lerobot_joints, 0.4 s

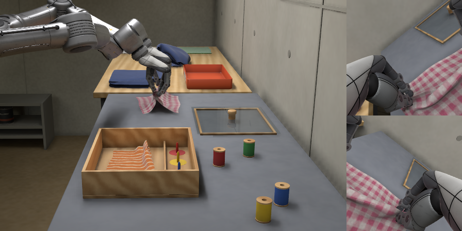R joints 104 0 -92 67 67 -73 96, 671 267 70, 1 0 -100, 100 -2 1, 0, tips 17 38 134, 24 51 135, 7 51 135, -11 52 132. L joints 77 87 -87 109 65 -44 53, 677 439 70, 1 0 -100, -100 2 -1, 0, tips 17 -40 136, 25 -53 135, 7 -52 136, -11 -51 131. Torso joints 595. Base. Camera 692 -1438 480, 2 96 -28, 100 -2 0
{"right_j1.pos": 103.7, "right_j2.pos": -0.1, "right_j3.pos": -91.7, "right_j4.pos": 66.5, "right_j5.pos": 66.5, "right_j6.pos": -73.2, "right_j7.pos": 96.4, "right_grip.pos": 0, "right_thumb_x.pos": 16.6, "right_thumb_y.pos": 38.4, "right_thumb_z.pos": 133.6, "right_index_x.pos": 24.0, "right_index_y.pos": 51.3, "right_index_z.pos": 134.6, "right_middle_x.pos": 6.6, "right_middle_y.pos": 50.8, "right_middle_z.pos": 134.7, "right_ring_x.pos": -10.9, "right_ring_y.pos": 51.6, "right_ring_z.pos": 131.8, "left_j1.pos": 76.7, "left_j2.pos": 86.8, "left_j3.pos": -87.4, "left_j4.pos": 109.0, "left_j5.pos": 65.3, "left_j6.pos": -43.7, "left_j7.pos": 52.6, "left_grip.pos": 0, "left_thumb_x.pos": 16.7, "left_thumb_y.pos": -40.2, "left_thumb_z.pos": 135.6, "left_index_x.pos": 25.2, "left_index_y.pos": -52.5, "left_index_z.pos": 135.2, "left_middle_x.pos": 6.8, "left_middle_y.pos": -51.9, "left_middle_z.pos": 135.7, "left_ring_x.pos": -11.1, "left_ring_y.pos": -51.4, "left_ring_z.pos": 131.4, "t1.pos": 594.5, "forward.pos": 0.0, "left.pos": 0.0, "turn_left.pos": 0.0}

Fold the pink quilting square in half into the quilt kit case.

{"right_j1.pos": 106.0, "right_j2.pos": 12.4, "right_j3.pos": -88.7, "right_j4.pos": 83.5, "right_j5.pos": 67.3, "right_j6.pos": -77.7, "right_j7.pos": 99.5, "right_grip.pos": 0, "right_thumb_x.pos": 17.6, "right_thumb_y.pos": 54.4, "right_thumb_z.pos": 128.6, "right_index_x.pos": 22.1, "right_index_y.pos": 40.6, "right_index_z.pos": 130.2, "right_middle_x.pos": 6.0, "right_middle_y.pos": 45.8, "right_middle_z.pos": 131.9, "right_ring_x.pos": -11.0, "right_ring_y.pos": 51.5, "right_ring_z.pos": 131.8, "left_j1.pos": 83.0, "left_j2.pos": 86.3, "left_j3.pos": -85.2, "left_j4.pos": 115.9, "left_j5.pos": 66.5, "left_j6.pos": -52.8, "left_j7.pos": 58.3, "left_grip.pos": 0, "left_thumb_x.pos": 19.2, "left_thumb_y.pos": -64.4, "left_thumb_z.pos": 126.2, "left_index_x.pos": 22.2, "left_index_y.pos": -41.0, "left_index_z.pos": 130.0, "left_middle_x.pos": 6.0, "left_middle_y.pos": -45.1, "left_middle_z.pos": 132.2, "left_ring_x.pos": -11.1, "left_ring_y.pos": -51.9, "left_ring_z.pos": 131.6, "t1.pos": 599.6, "forward.pos": 0.1, "left.pos": 0.2, "turn_left.pos": 0.0}
